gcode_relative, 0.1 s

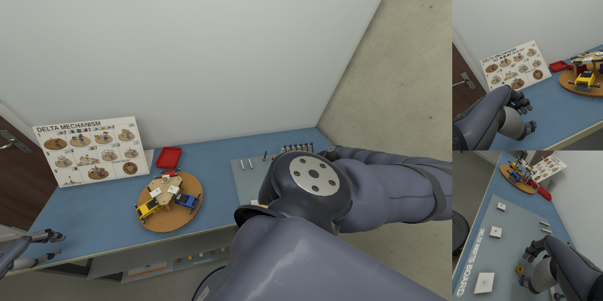R 65 -580 49, -1 0 -100, 96 29 -1, 30, tips 15 24 124, 24 69 125, 6 69 125, -10 41 66, -21 39 60. L 613 143 102, 0 -47 -88, -68 65 -34, 20, tips 15 -30 124, 21 -64 126, 4 -64 125, -12 -65 122, -27 -67 110. Base. Head -55 46. Camera 96 -67 665, 40 -58 -72, -82 -57 0

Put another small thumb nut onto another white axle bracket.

T1 G91 G1 X-0.3 Y-0.2 Z-1.1 A0.0 B0.0 C0.0 S29.9
T2 G91 G1 X0.0 Y0.0 Z0.0 A0.0 B0.0 C0.0 S19.4
